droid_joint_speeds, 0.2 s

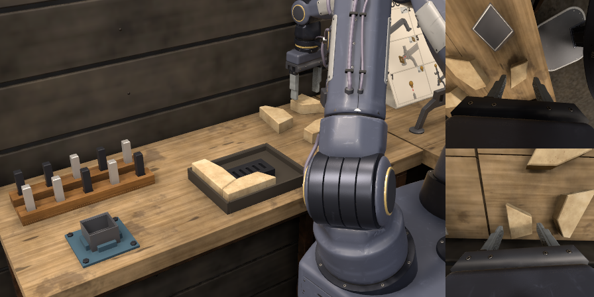R joints 4 54 1 56 -22 70 3, 626 -272 57, 0 0 -100, -1 100 0, 72. L joints -61 53 -20 90 3 54 103, 371 -128 67, -1 0 -100, -85 53 1, 57. Torso joints 455. Base. Camera -380 748 644, 71 -52 -47, -60 -80 -3

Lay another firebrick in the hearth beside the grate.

[0.00, 0.00, 0.00, 0.00, 0.00, 0.00, 0.00, 0.35, -0.04, 0.06, -0.03, 0.00, 0.07, -0.08, 0.19, 0.48, 0.000, 0.000, 0.000, 0.00]
